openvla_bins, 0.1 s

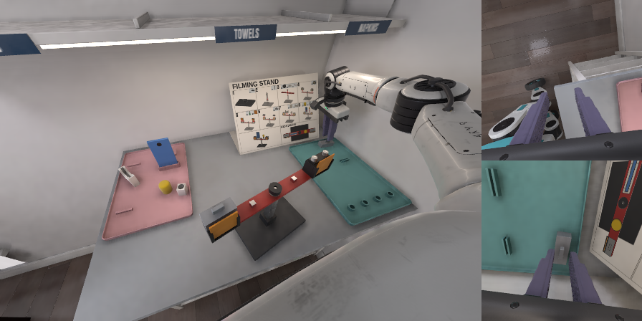R 398 -114 732, 27 64 72, -22 -69 69, 26. L -405 226 203, 0 71 71, -25 -69 68, 45. Base. Head -25 45. Camera 1360, 0 -71 -71

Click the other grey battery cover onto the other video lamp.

129 129 129 128 128 128 52 128 128 128 128 128 128 91 128 128 128 128 128
